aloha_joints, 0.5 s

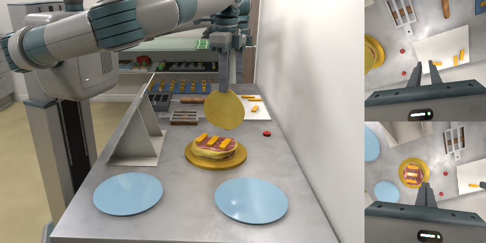R joints 104 13 -87 86 -77 96 -106, 611 8 193, 0 0 -100, 0 100 0, 2. L joints 99 47 -85 109 -84 98 -102, 584 252 152, 6 2 -100, -26 97 0, 24. Torso joints 653. Camera 913 -831 478, -43 81 -41, 89 46 -2
[1.719, 0.813, -1.485, 1.897, -1.472, 1.707, -1.786, 0.18, 1.806, 0.231, -1.524, 1.505, -1.352, 1.682, -1.847, 0.02, 0.653]

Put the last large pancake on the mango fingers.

[1.719, 0.813, -1.485, 1.897, -1.472, 1.707, -1.787, 0.18, 1.780, 0.266, -1.536, 1.550, -1.374, 1.661, -1.842, 0.03, 0.653]
